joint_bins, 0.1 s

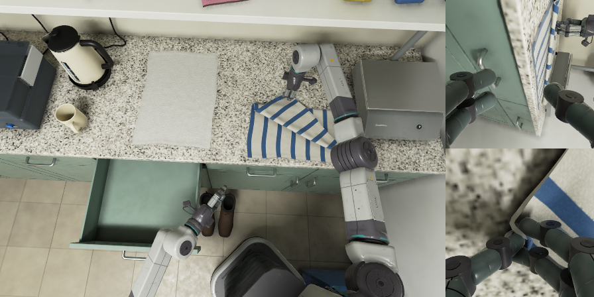R joints 83 51 -46 25 -121 97 22, 623 -655 918, -3 5 -100, -61 79 6, 0, tips 0 -4 144, 12 8 147, -12 -4 142. L joints 63 31 -77 97 -80 23 -44, 499 -157 942, 17 -93 -34, 6 -34 94, 42, tips 0 30 145, 12 -29 147, -12 -29 147. Torso joints 228. Camera 414 -78 1854, 22 -21 -95, -67 -74 1

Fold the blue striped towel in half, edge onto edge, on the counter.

127 130 128 132 129 129 130 0 128 128 128 128 128 128 128 128 128 128 128 128 128 128 128 128 86 128 128 128 128 128 128 128 128 128 128
